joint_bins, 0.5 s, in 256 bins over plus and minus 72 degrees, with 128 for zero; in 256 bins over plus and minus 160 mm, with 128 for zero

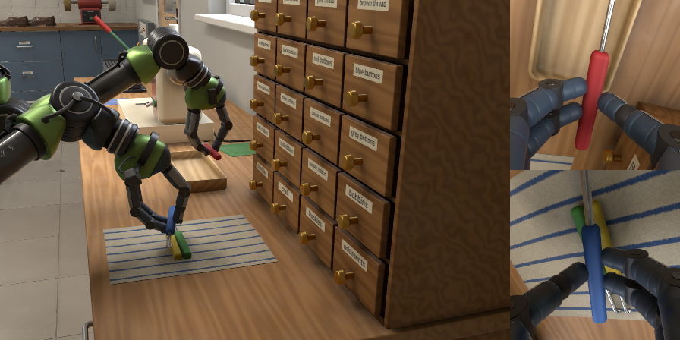R joints -38 -10 122 -44 -70 -128, 462 -53 58, 34 -2 -94, -91 23 -34, 9, tips 0 -13 145, 12 13 147, -12 13 146. L joints -2 12 109 -11 -76 -168, 600 230 100, 10 3 -99, 97 21 10, 9, tips 0 11 145, 12 -15 147, -12 -17 146. Torso joints 548. Base. Camera 341 -925 426, 28 91 -31, 96 -29 1

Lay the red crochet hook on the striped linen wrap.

127 123 123 126 143 126 0 128 128 128 128 128 128 128 128 128 108 108 157 124 112 133 0 128 128 128 128 128 128 128 128 128 128 128 128 128
